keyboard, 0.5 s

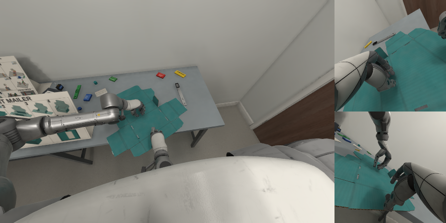R -67 634 227, -10 86 50, -17 -52 84, 21, tips 15 25 122, 17 77 124, 7 47 80, -11 43 71. L -180 644 384, 0 100 0, -77 0 -64, 13, tips 16 -36 134, 25 -65 135, 6 -66 136, -12 -66 131. Base. Head -13 58. Camera 682, 0 85 53, 100 0 0

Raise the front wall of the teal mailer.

R> d41 r1 w10 q16 x1 L> d7 f7 s30 q18 x1
